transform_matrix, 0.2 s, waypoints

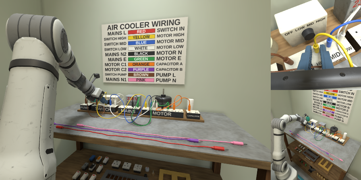R 683 154 68, 70 -30 -64, -40 -92 0, 17. Camera -55 -208 248, 97 22 -14, 22 -97 0
matrix: 0.587 -0.398 0.705 0.683 -0.259 -0.917 -0.303 0.154 0.767 -0.004 -0.641 0.068; gripper: 0.017

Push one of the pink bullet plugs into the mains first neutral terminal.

matrix: 0.586 -0.398 0.705 0.666 -0.259 -0.917 -0.303 0.161 0.768 -0.005 -0.641 0.087
